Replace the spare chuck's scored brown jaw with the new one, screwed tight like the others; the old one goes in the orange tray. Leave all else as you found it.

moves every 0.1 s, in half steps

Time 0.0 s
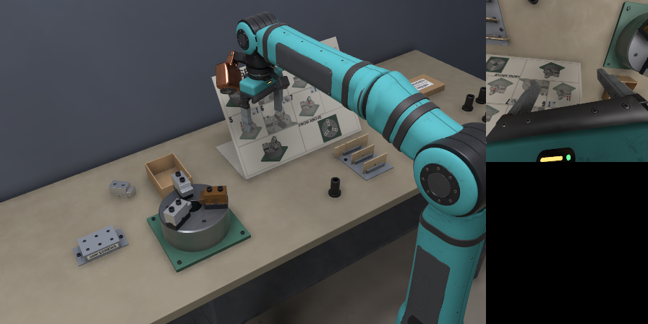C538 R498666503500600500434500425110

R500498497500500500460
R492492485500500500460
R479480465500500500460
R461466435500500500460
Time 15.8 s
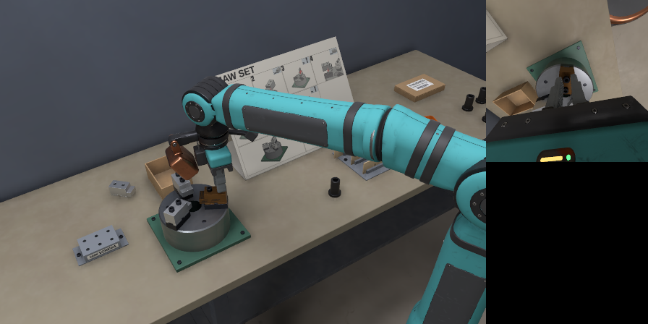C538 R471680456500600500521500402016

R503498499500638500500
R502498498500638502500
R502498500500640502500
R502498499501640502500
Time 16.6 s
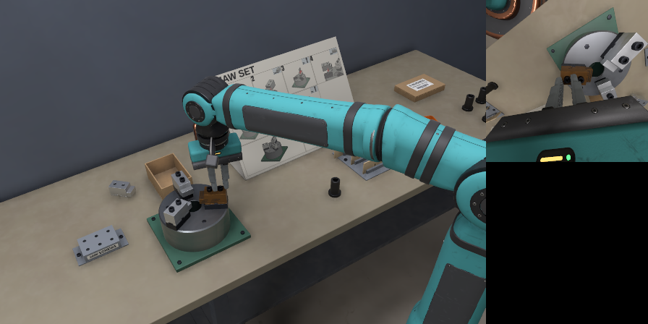C538 R471680456500600500401500485016

R502498499500638500500
R502496500500640500500
R502498500500640500500
R502498499500640500500
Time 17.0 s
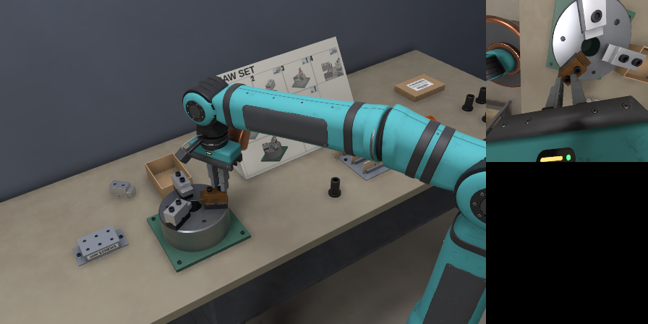C538 R471680456500600500421500562016

R502500499500638500500
R501502499500638500500
R501504498500624500500
R501504498500584500500
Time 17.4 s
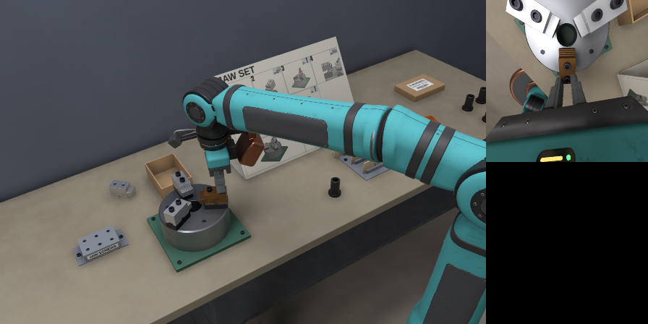C538 R471681456500600500486500599016

R502500498500542500484
hold
hold
hold
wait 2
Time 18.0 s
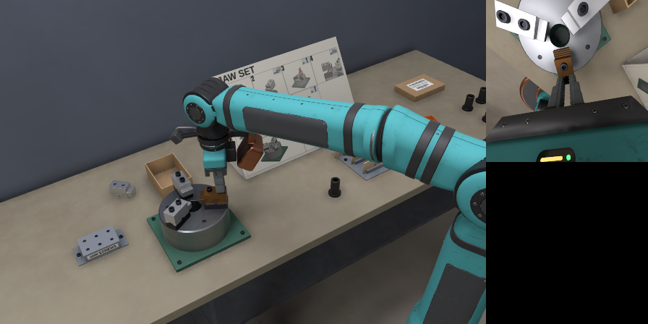C538 R471681456500600500497500600011

R502498498500454500500
R500498498500408500500
R500498498500374500500
R500498498500364500500
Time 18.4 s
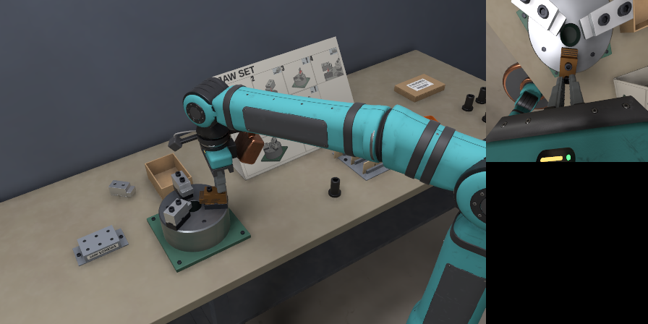C538 R471681456500600500459500591011

R502498496500360500500
R502498497500358500500
R502498496500358500500
R502498496500358500500
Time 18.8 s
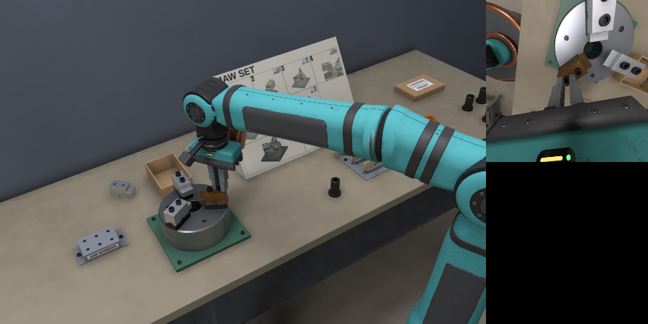C538 R471681456500600500406500533011

R502498495500358500500
R501498496500358500500
R502498496498360500500
R503498497498360499500
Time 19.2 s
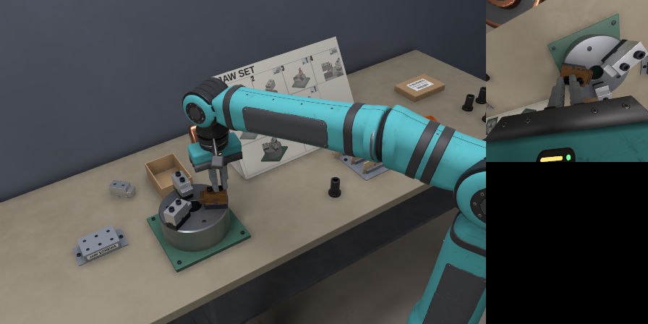C538 R470681456500600501407500463011

R505498496498360499500
R504498495498358499500
R505498496499358498500
R504498495499358498500
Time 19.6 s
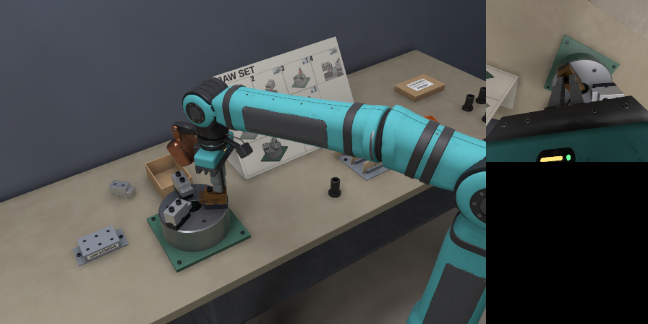C538 R470681456500600500473500404011

R503498497499358498500
R504498498500358498500
R504496497498358500500
R505496498498360499500
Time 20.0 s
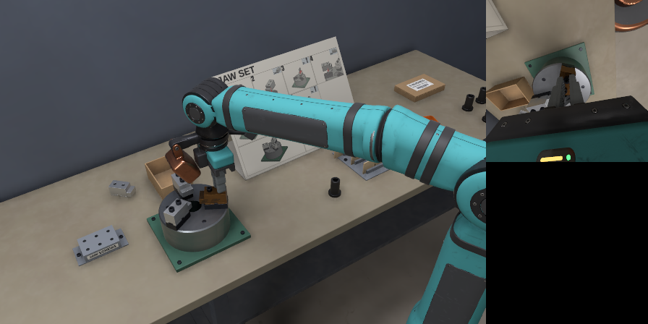C538 R470681456500600501552501414011

R504496498498360499500
R504496498500360497500
R503496498500358497500
R504496498499358498500
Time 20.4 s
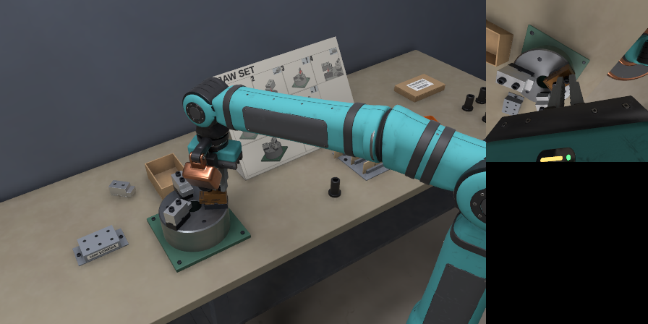C538 R470681456500600500598500478011

R504496499500358498500
R502496498500360500500
R502498498500390500500
R503498499500434500514
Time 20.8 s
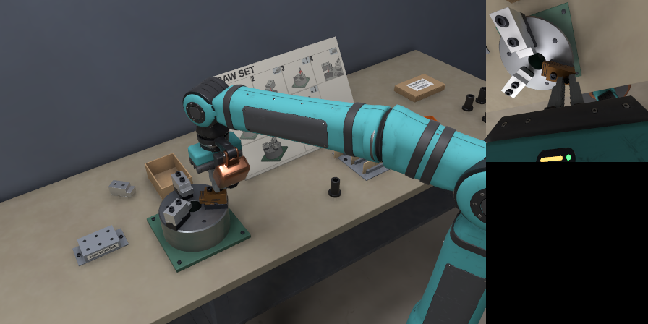C538 R471681456500600500584500554011

R503498499500472500505
hold
hold
hold
R501496498
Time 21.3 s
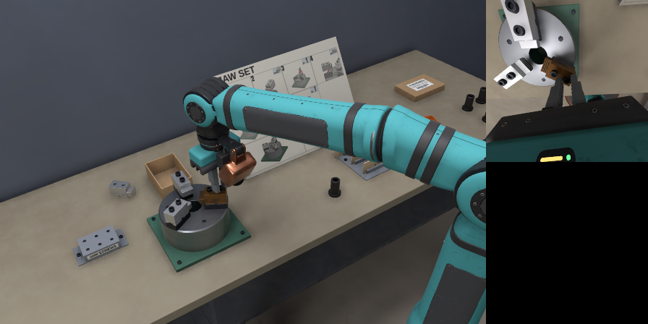C538 R471681456500600500577500564016

R501492498
R501492498500528500500
R501494498500572500500
R501496498500612500500
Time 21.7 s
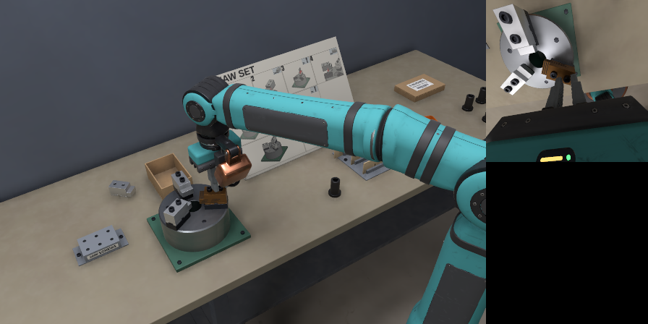C538 R471680456500600500589500545016

R501498498500632500500
R503498499500638500500
R502498498500640500500
R502498500500640500500
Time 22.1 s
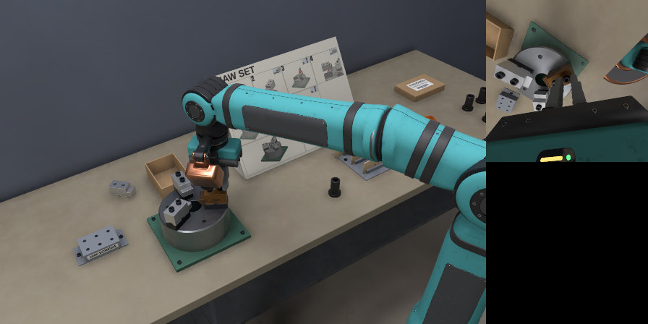C538 R471680456500600500594500467016

R502498500500640500500
R502498499501638502500
R502498499501638502500
R501498498502638501500
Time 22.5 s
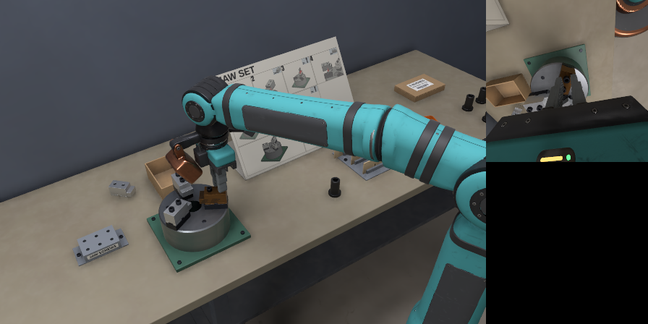C538 R471680456500600500541500409016

R503498499500640500500
R503498499500640500500
R502496498500640500500
R502496498500638502500
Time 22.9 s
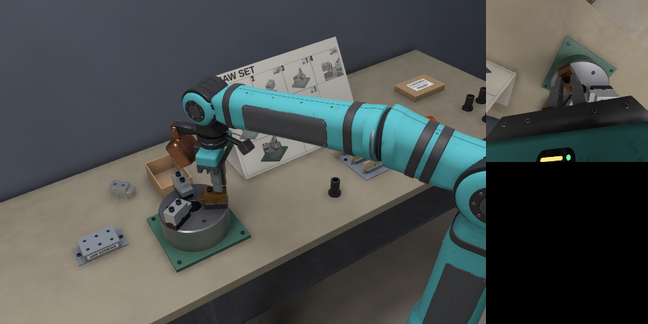C538 R471680456500600500461500408016

R502498499501638502500
R502498499501638502500
R502498499502640499500
R501498498501640498500
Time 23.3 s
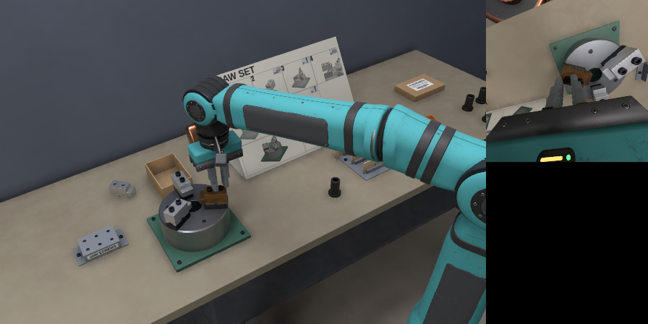C538 R471680456500600500406500465016

R501498498500640500500
R502498499500638500500
R502498498500638500500
R502498500500640500500
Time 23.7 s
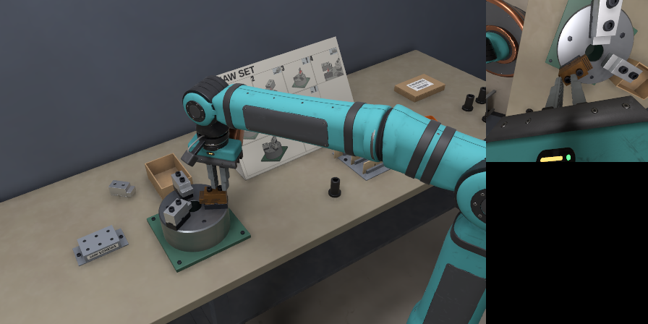C538 R471680456500600500410500544016

R502498499500640500500
R502498499500640500500
R501500499500638500500
R501502498500624500500
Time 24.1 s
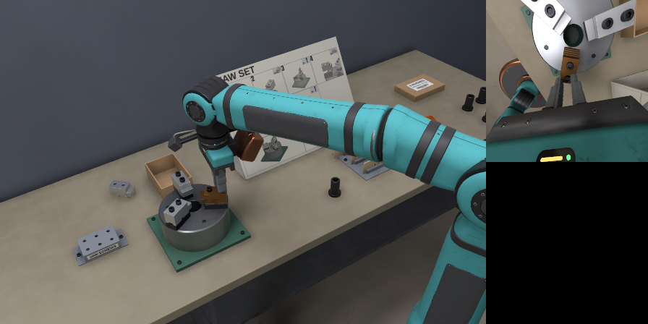C538 R471680456500600500461500592016

R500502500500584500500
R502500500500542500484
hold
R502498498
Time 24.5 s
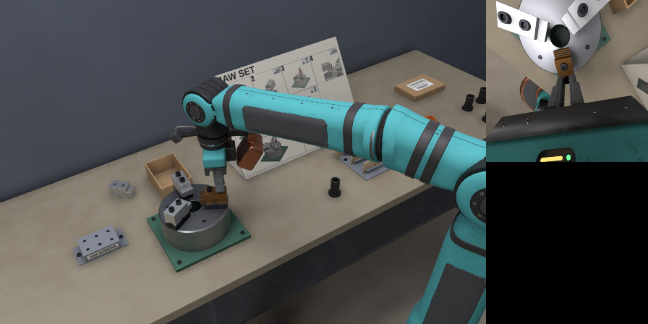C538 R471681456500600500498500600011

hold
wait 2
R502498498500454500500
R502498498500408500500
R502498498500374500500
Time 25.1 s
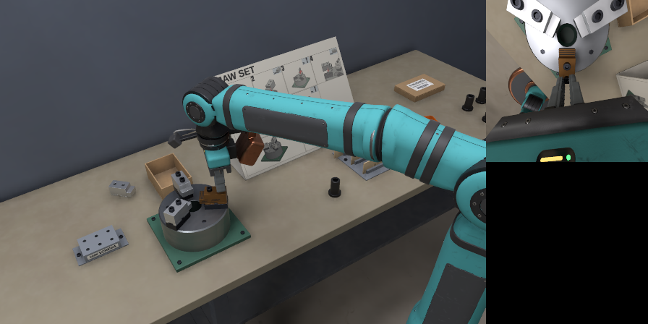C538 R471681456500600500468500595011

R503498497500362500500
R502498496500360500500
R502498497500360500500
R503498497500360500500
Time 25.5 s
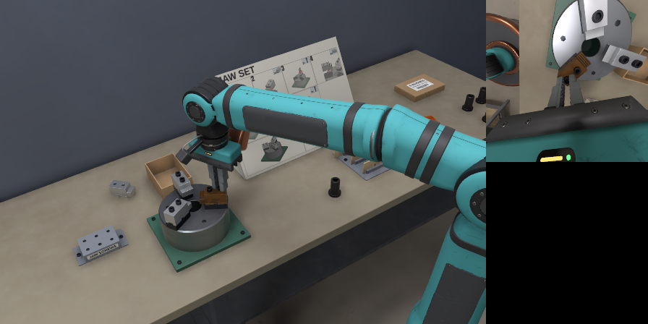C538 R470681456500600500410500543011

R502498496500358500500
R503498497500358500500
R504498497500358500500
R502498496500360500500
